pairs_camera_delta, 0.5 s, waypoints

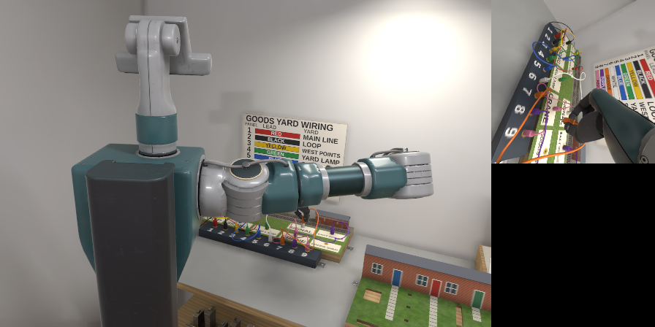R 192 178 1255, 34 76 55, -62 -25 74, 0, tips 17 37 124, 16 58 126, 6 45 62, -11 43 56, -22 42 51. Camera 675, 2 -95 -30

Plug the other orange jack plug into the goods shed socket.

position x=+78 y=+38 z=+11 rotation rx=+11.5 ry=-4.4 rz=-14.1 grip=+1 thumb thumb_x=+0 thumb_y=+13 thumb_z=-5 index index_x=+2 index_y=-13 index_z=-5 middle middle_x=+0 middle_y=+0 middle_z=+0 ring ring_x=+0 ring_y=+0 ring_z=+0 little little_x=+1 little_y=+0 little_z=+0
